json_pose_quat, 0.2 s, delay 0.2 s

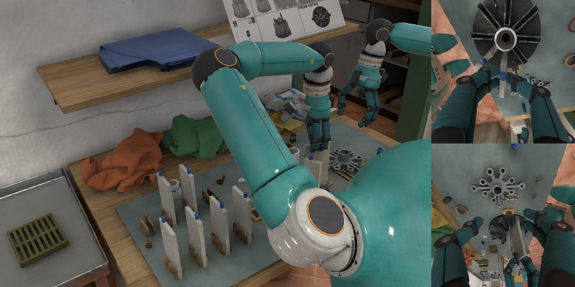R 428 -251 188, 0 26 -97, -100 0 0, 69, tips 0 -44 146, 12 42 147, -12 43 146. L 385 -71 182, -5 -1 -100, 92 -38 -4, 4, tips 0 11 145, 12 -10 146, -12 -10 146. Base. Camera -257 574 753, 74 -41 -53, -51 -86 -6
{"right": {"position": [0.428, -0.251, 0.188], "rotation": [0.092, -0.700, 0.702, 0.093], "gripper": 0.069, "thumb": [0.000, -0.044, 0.146], "index": [0.012, 0.042, 0.147], "middle": [-0.012, 0.043, 0.146]}, "left": {"position": [0.385, -0.071, 0.182], "rotation": [0.009, -0.831, -0.556, 0.021], "gripper": 0.004, "thumb": [0.000, 0.011, 0.145], "index": [0.012, -0.010, 0.146], "middle": [-0.012, -0.010, 0.146]}, "base": [0.000, 0.000, 0.000]}

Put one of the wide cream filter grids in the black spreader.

{"right": {"rotation": [0.091, -0.700, 0.703, 0.092], "gripper": 0.070, "index": [0.012, 0.043, 0.147]}, "left": {"position": [0.385, -0.070, 0.179], "gripper": 0.000, "thumb": [0.000, -0.010, 0.135], "index": [0.012, 0.006, 0.139], "middle": [-0.012, 0.006, 0.139]}}
